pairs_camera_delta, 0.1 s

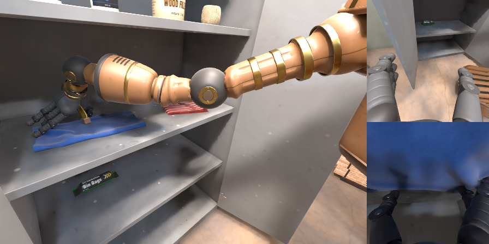R -400 -6 604, -54 56 63, -57 32 -76, 125, tips 0 -72 143, 23 103 129, 0 71 145, -23 101 130. L -8 479 14, -41 -3 91, 91 -13 40, 126, tips 0 76 145, 23 -74 147, 0 -74 147, -23 -74 147. Camera 1074, 7 -89 -46

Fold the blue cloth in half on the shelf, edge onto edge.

R: position x=+2 y=-11 z=-7 rotation rx=+0.1 ry=-5.2 rz=-3.2 grip=+1 thumb thumb_x=+0 thumb_y=-1 thumb_z=+1 index index_x=+0 index_y=-1 index_z=+1 middle middle_x=+0 middle_y=+1 middle_z=+0 ring ring_x=+0 ring_y=+2 ring_z=-2 | L: position x=+0 y=+0 z=+0
